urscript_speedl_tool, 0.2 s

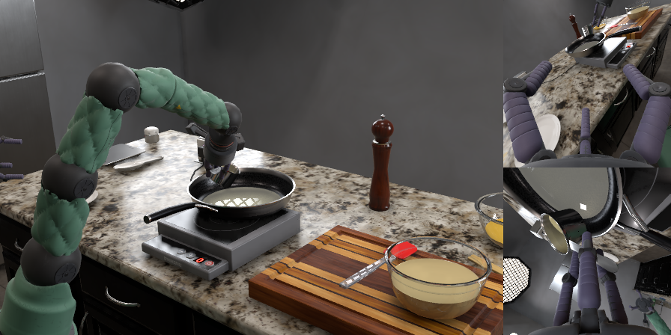R -116 564 1535, -18 77 61, -10 60 -79, 27. L -660 533 1579, 100 7 4, 5 -14 -99, 102. Camera 784, -1 34 94, 100 3 0

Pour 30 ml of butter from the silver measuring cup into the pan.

speedl(in_tool([-0.059, -0.046, 0.064, -0.02, -0.16, 0.15]), a=5) # right
rq_move(255) # right
speedl(in_tool([0.002, 0.001, 0.001, 0.00, 0.00, 0.00]), a=5) # left
rq_move(0) # left
